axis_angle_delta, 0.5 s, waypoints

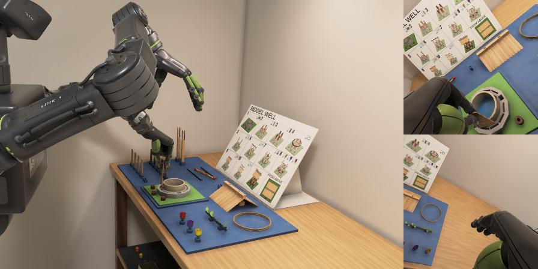R 426 9 392, 0 0 -100, 100 0 0, 96, tips 15 -12 123, 21 106 124, 4 106 125, -13 107 122, -28 104 102. L 423 333 121, 0 -1 -100, -96 -28 0, 0, tips 15 -43 124, 16 -54 125, 7 -45 63, -10 -43 56, -22 -41 51. Base. Camera 329 -1023 601, 16 95 -26, 99 -15 4

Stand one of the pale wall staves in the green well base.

right position: 0.0 0.0 0.0; thumb: 0.0 0.0 0.0
left position: 0.0 0.0 -0.3; rotation: -0.62 0.34 -0.70 0.1; thumb: 0.1 -1.4 -0.5; index: 0.2 1.4 -0.5; middle: 0.0 0.0 0.1; ring: 0.0 0.0 0.0; little: 0.0 0.0 0.0
base: 0.0 0.0 0.0
